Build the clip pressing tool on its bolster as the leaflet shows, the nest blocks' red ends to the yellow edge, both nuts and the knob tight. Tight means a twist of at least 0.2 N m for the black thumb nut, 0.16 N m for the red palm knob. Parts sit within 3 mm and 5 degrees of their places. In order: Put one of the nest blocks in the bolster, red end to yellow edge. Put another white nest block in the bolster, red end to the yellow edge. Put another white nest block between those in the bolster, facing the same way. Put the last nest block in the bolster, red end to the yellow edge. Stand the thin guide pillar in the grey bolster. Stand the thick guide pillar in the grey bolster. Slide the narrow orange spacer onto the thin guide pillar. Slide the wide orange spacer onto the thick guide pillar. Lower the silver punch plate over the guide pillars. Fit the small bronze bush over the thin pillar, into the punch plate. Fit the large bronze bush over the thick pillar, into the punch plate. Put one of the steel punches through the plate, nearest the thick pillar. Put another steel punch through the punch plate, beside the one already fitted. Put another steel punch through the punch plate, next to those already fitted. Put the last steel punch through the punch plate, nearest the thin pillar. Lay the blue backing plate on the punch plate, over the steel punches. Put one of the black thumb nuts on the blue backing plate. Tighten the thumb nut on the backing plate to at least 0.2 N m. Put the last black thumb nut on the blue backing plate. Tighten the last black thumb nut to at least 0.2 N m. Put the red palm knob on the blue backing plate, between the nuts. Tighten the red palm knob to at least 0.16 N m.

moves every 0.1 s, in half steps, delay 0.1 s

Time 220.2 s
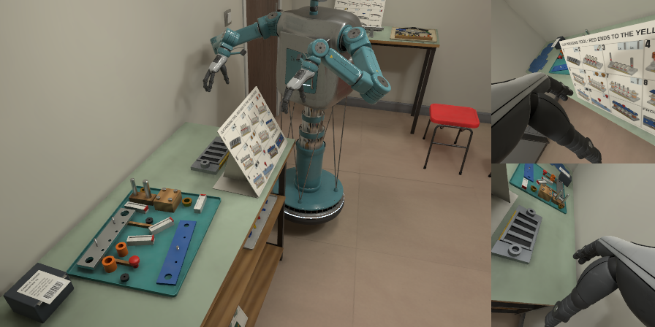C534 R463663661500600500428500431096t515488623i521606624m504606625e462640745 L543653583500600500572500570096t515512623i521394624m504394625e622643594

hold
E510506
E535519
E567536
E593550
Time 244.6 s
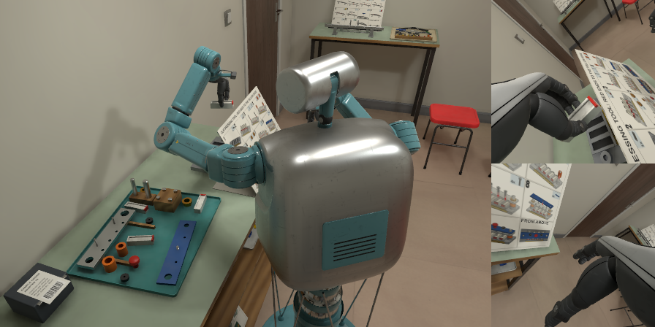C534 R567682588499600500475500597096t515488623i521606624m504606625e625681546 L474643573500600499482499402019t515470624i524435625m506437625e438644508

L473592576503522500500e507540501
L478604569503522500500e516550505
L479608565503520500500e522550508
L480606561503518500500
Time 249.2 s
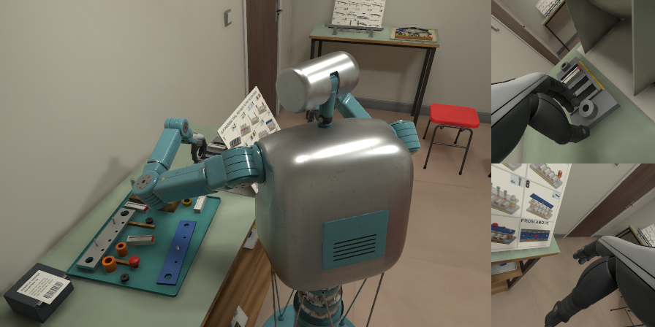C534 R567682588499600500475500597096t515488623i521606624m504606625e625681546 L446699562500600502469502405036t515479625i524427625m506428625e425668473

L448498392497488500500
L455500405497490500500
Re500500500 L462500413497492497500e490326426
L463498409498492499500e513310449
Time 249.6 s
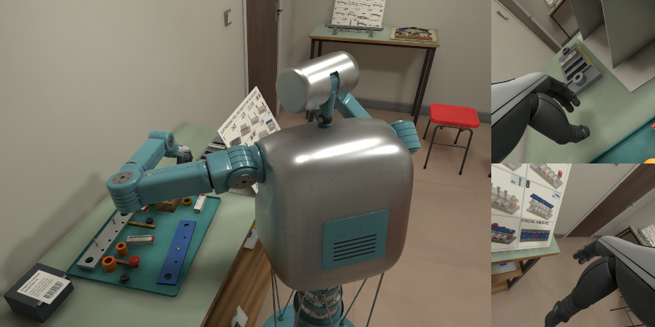C534 R567682588499600500475500597096t515488623i521606624m504606625e625681546 L436698539500600501476501403037t515479625i524427625m506428625e418647447

L456496401498488499500e533338449
L448496392498486499500e542392441
R500500500 L443500385500486500500
L444504381500488500500
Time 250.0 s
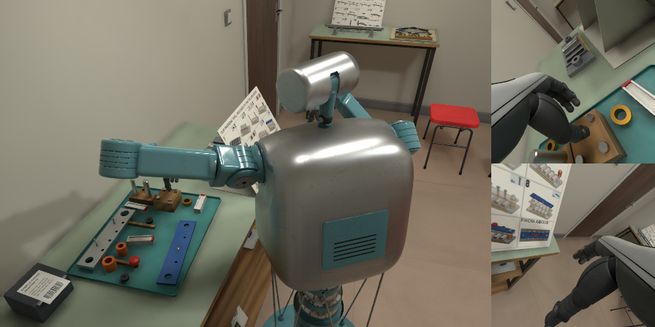C534 R567682588499600500475500597096t515488623i521606624m504606625e625681546 L426698518500600501485501401037t515479625i524427625m506428625e424614435

L448510379498488499500
L449518382497488500500
L450526383497488500500
L452530384497488500500
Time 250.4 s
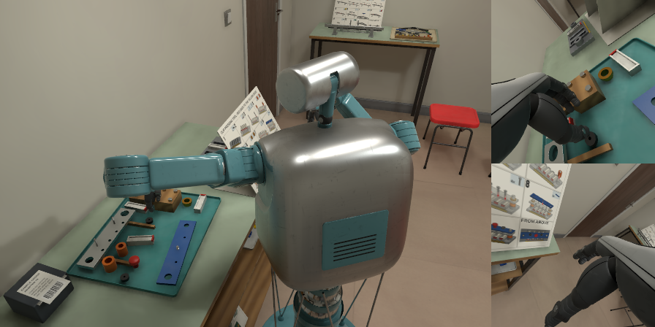C534 R567682588499600500475500597096t515488623i521606624m504606625e625681546 L415700492500600501494501400037t515479625i524427625m506428625e433612416

L452530387497488500500
L460524406498490499500
L470516432498492499500
L483508463
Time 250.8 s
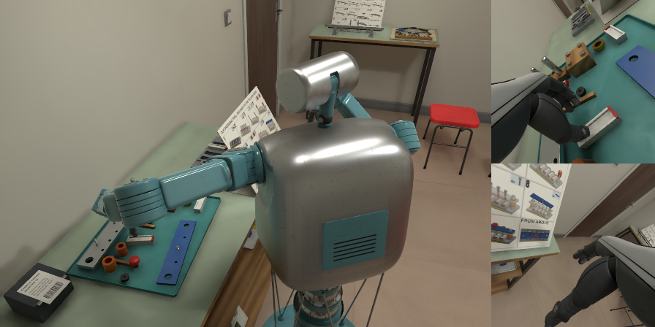C534 R567682588499600500475500597096t515488623i521606624m504606625e625681546 L405706471500600501502501400037t515479625i524427625m506428625e442619402

L494504485
hold
hold
L499516504
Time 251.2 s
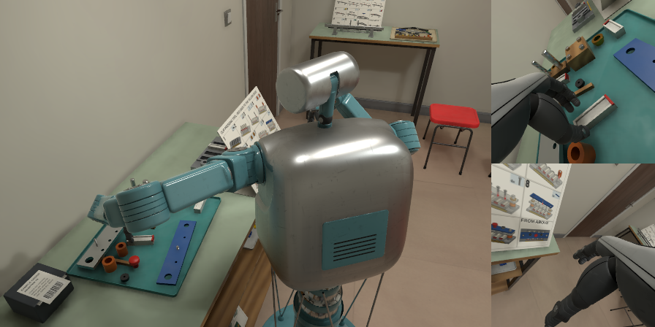C534 R567682588499600500475500597096t515488623i521606624m504606625e625681546 L404706467500600500504500400037t515479625i524427625m506428625e444621400

L498530506
L496534505
L499526502499500502500
L502514501
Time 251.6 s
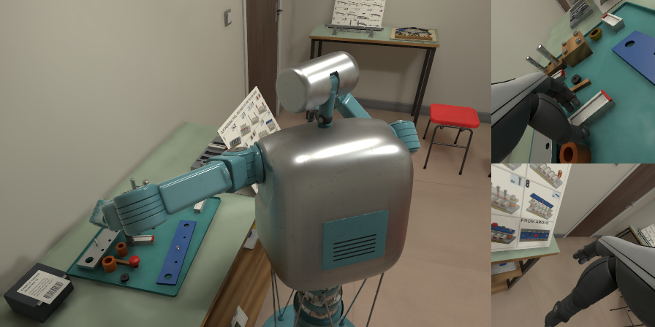C534 R567682588500600500475500597096t515488623i521606624m504606625e625681546 L403712468500600500503500400037t515479625i524427625m506428625e442623401

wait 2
L500500500
Lt500495500i500501501m500503500
Lt500493500i500504501m500505500
Lt500493500i500505500m500505500
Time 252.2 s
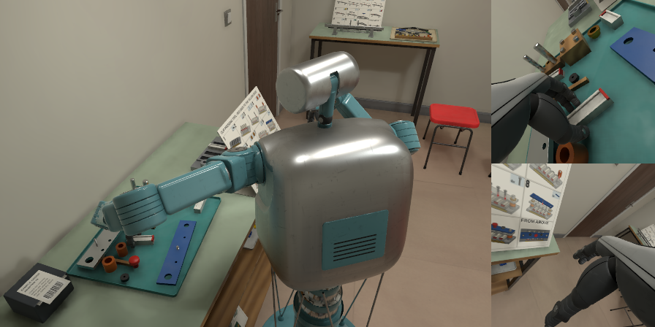C534 R567682588500600500475500597096t515488623i521606624m504606625e625681546 L404713468499600500503500400035t515478625i524427625m506428625e441624402

Lt500494500i500507500m500505500
Lt500495500i500506500m500505500
Lt500495500i500506500m500505500
Lt500498499i500502499m500501499
